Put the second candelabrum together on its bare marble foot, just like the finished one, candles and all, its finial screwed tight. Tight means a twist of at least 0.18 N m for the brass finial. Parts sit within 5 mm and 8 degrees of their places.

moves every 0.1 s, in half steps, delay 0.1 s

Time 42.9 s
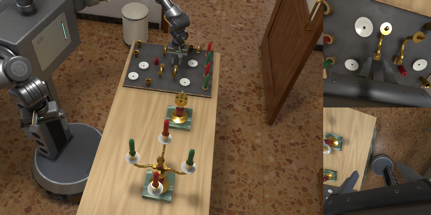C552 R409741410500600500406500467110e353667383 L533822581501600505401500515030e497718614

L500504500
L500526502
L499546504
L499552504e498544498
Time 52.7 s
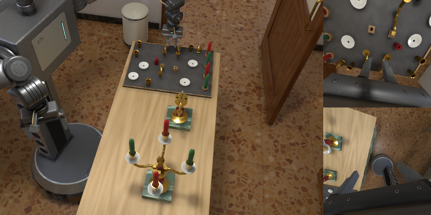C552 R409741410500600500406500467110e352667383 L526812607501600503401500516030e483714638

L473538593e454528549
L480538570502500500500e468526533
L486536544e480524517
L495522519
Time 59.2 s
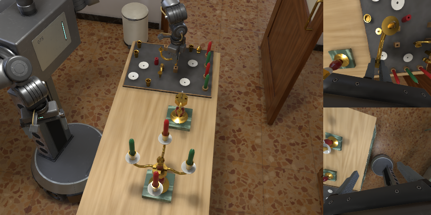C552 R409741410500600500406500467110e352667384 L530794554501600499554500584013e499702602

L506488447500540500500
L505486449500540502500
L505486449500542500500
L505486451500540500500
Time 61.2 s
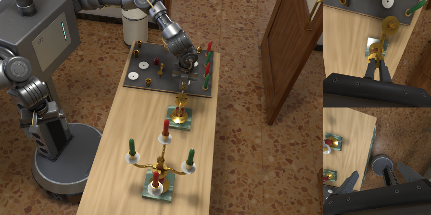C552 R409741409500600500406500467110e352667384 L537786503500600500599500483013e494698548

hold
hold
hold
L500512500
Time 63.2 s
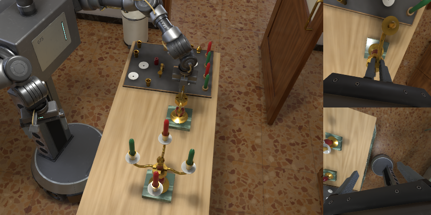C552 R409741410500600500406500467110e352667384 L537793504500600500599500483013e495702547

hold
hold
hold
L500510498
L500520500
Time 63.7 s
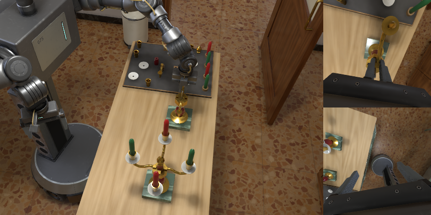C552 R409741410500600500406500467110e352667384 L537793504500600500599500483013e495703547

L500524500500502500500
L500520500
L498512500
hold
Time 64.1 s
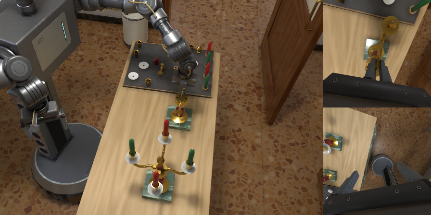C552 R409741410500600500406500467110e352667384 L537798504500600501598500482013e495706547

hold
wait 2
L500500498500500500517
hold
hold
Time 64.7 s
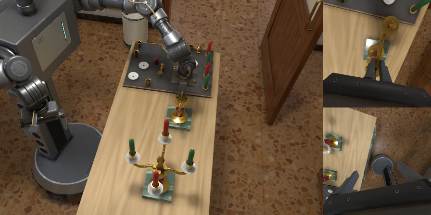C552 R409741410500600500406500467110e352667384 L536798504500600501598500482013e496706547

L500500500
hold
hold
L500486502
L502464502
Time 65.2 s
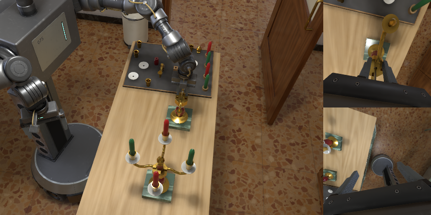C552 R409741410500600500406500467110e352667384 L536798503500600500598500482030e495705547

L488454518e507472531
L464462548e517462576
L446480576
L441498593500498502500
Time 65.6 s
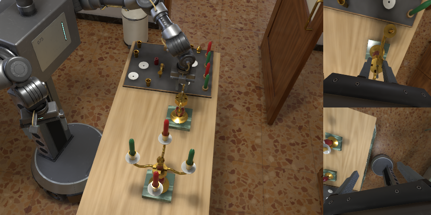C552 R409741409500600500406500467110e352667384 L534791507500600501598500482030e497700554

L444514601502498502500
L448524600
L451528598
L454530600502498502500
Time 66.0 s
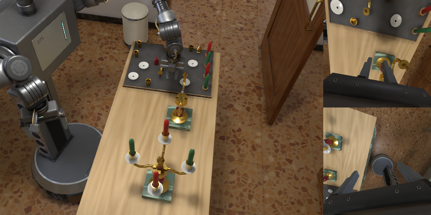C552 R409741410500600500406500467110e352667384 L523792527501600501599500483030e500697577

L463530606
L471532609502498500500
L479536610
L483540607504498501500e483534593
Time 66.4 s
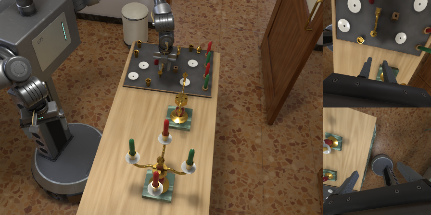C552 R409741410500600500406500467110e352667384 L515798547501600502599500484030e499700598

L489544605e480538586
L493550604e476544584
L498556599502500500500e473554579
L505564594e473554568
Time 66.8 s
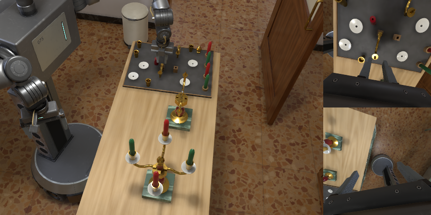C552 R409741410500600500406500467110e352667384 L512807569500600504599501485030e495707616

L509562574502498500500e480548545
L507552548e488540528
L503536524e492534517
hold
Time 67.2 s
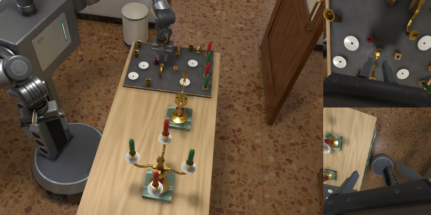C552 R409740410500600500406500467110e353667383 L513820585500600505599501486030e490719628

L500504502
hold
hold
L502524500
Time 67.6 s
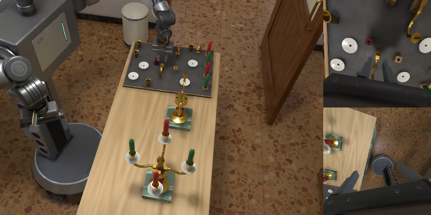C552 R409741410500600500406500467110e352667384 L514821585500600505599501486030e490720628

L504548499500502500500
L502554500
L502542500
L500526500500500498500
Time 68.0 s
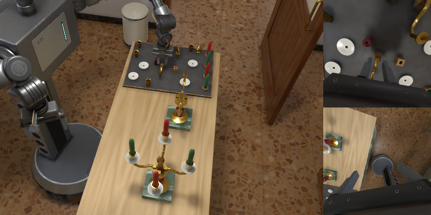C552 R409741410500600500406500467110e352667384 L514829585500600505599501485030e491724626

L498516500
hold
hold
hold
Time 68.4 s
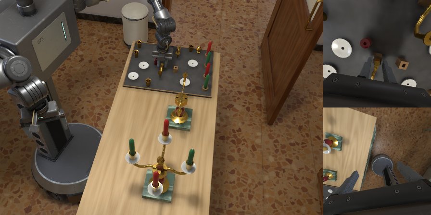C552 R409741410500600500406500467110e352667384 L514833585501600505599500485030e491726625

L500500500500500500470
hold
hold
hold
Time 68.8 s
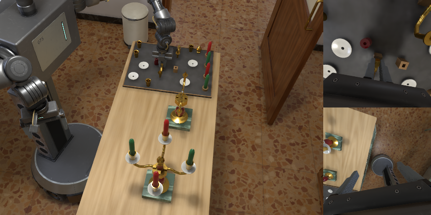C552 R409741410500600500406500467110e352667384 L514833585501600505599500485014e491726625

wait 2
L500492500
L500476498
L500464498
L500460498
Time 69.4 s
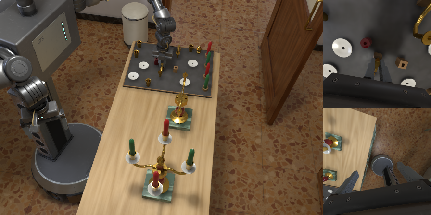C552 R409741410500600500406500467110e352667384 L514830585501600505599500485013e491724626

L504458497
L509454495500498500500
L510462497
L504478497
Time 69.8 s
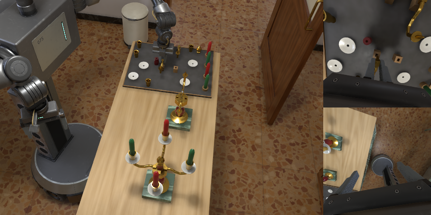C552 R409741410500600500406500467110e352667384 L515822585501600505599500485013e491721627

L500494500
hold
hold
L521478491498492500500
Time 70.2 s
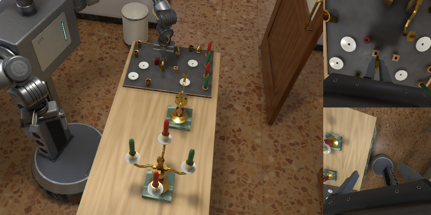C552 R409741410500600500406500467110e352667384 L516820584501600505599500486013e491719627

L544458482498482500500
L566448470498472500500
L574456465500466500500e526476444
L577460457500464500500
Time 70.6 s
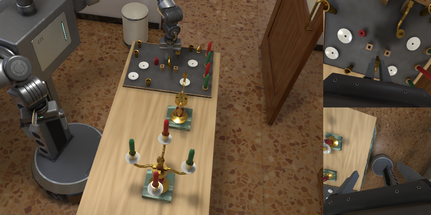C552 R409741410500600500406500467110e352667384 L527811580499600504600500503013e494715620

L576462451500462500500
L571466445500462498500
L566468442500462498500
L562470439498462498500
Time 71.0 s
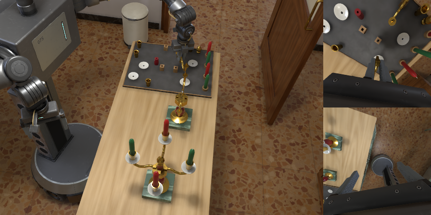C552 R409741410500600500406500467110e353667384 L540805570499600504596500526013e498713608

L557470433498462498500e516484403
L550470426500462498500e512486389
L545470421500462498500e508496386
L535472418500462498500e502508389
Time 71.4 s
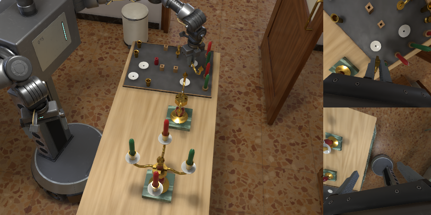C552 R409741410500600500406500467110e352667384 L551799557498600503586500551013e502711588

L527472417500462498500e494502386
L516474417500462498500e484500387
L510468414500462498500e483494393
L500472413500462498500e478498404
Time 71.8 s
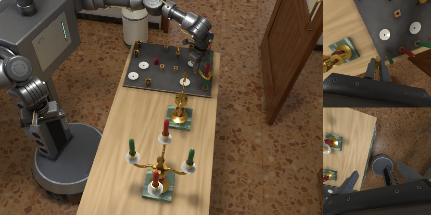C552 R409741410500600500406500467110e352667384 L556793537498600501566500575013e500712559

L492470414500462498500e476498415
L484472415498462498500e476492435
L476472415498462498500e480486446
L468476416500462498500e477480453
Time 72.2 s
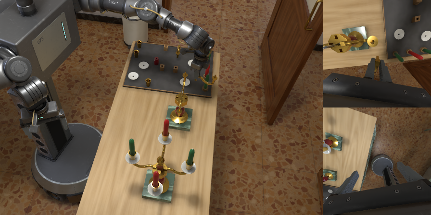C552 R409741409500600500406500467110e353667384 L553787520499600500544500590013e495710544

L461480415500464498500e478480457
L455486413500468500500e475486453
L453494414498472500500e478490459
L460506433500482500500e483496468
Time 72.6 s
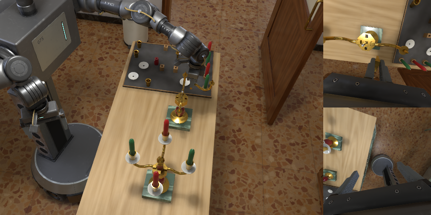C552 R409741410500600500406500467110e352667384 L546784504499600500524500597013e491708537

L474512457500490498500e489506479
L487510482e492508489
L497504496e497506496
Le500498502
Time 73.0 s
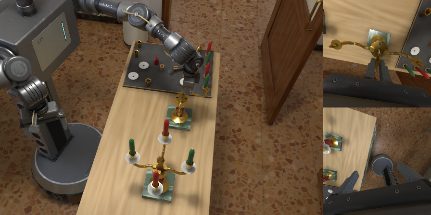C552 R409741410500600500406500467110e352667384 L541786497500600500517500598013e489708532

hold
L500498500
hold
L500506500
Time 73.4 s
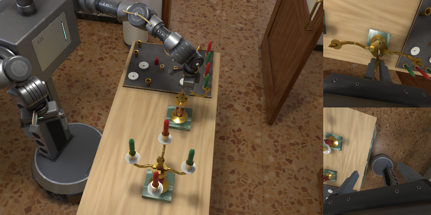C552 R409741410500600500406500467110e352667384 L541786497500600500517500598013e489708532

L502518500
L500526500
L500524500
L498518500
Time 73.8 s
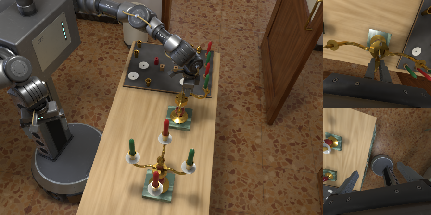C552 R409741410500600500406500467110e352667384 L541791496500600500517500598013e489711532

L500514502
L500510502
hold
L500502500
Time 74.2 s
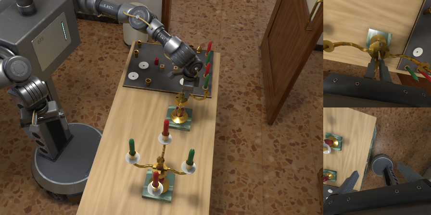C552 R409741410500600500406500467110e352667384 L541793497500600500517500598013e489712532

hold
hold
L498508500
L498518500
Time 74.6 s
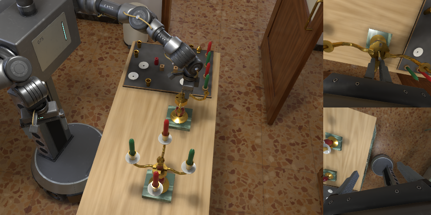C552 R409741410500600500406500467110e352667384 L541793497500600500517500598013e490713533

L500522500
L500520500
hold
L498502500
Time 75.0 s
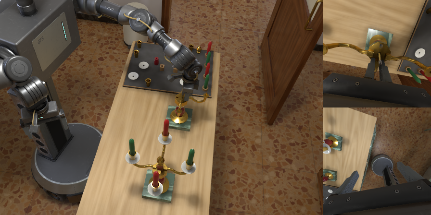C552 R409741410500600500406500467110e352667384 L541797497500600500517500598013e490715532

L498500500
hold
hold
L498500500500500502517
hold
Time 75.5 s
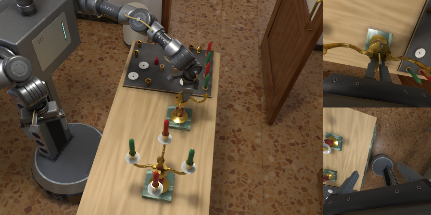C552 R409741410500600500406500467110e352667384 L541797497500600500517500598013e489715532

hold
hold
hold
hold
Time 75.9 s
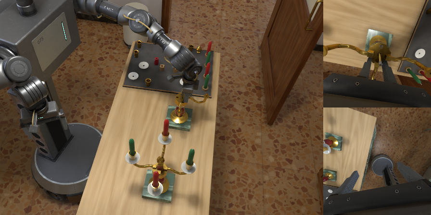C552 R409741410500600500406500467110e352667384 L541797497499600500518500598030e489716532

L502488500
L500464502
L509454523500496498500
L529468561500490498500
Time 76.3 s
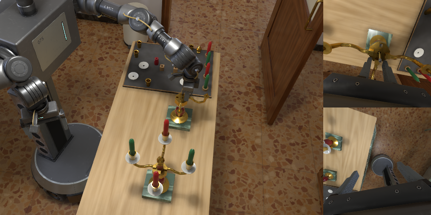C552 R409741409500600500406500467110e353667384 L542792498500600500517500599030e490711534

L541494591500482500500
L545510605500472502500
L541518605500464502500
L533520604502460500500
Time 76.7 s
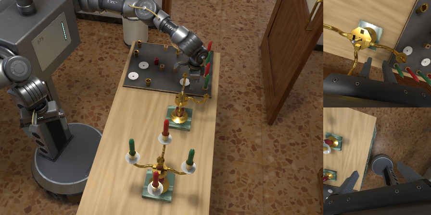C552 R409741410500600500406500467110e352667384 L549792515499600500502500600030e495710544

L527520603502458498500
L525522604502458498500
L523522606502460500500
L520524608502460500500
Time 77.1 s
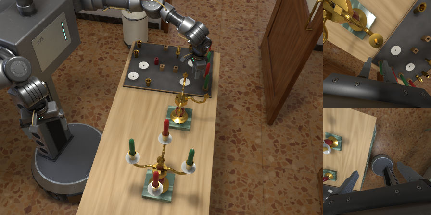C552 R409741410500600500406500467110e352667384 L555797538500600501470499595030e501713564

L513522607500460500500
L509520606502460500500
L503518607502460498500
L495520608502458498500
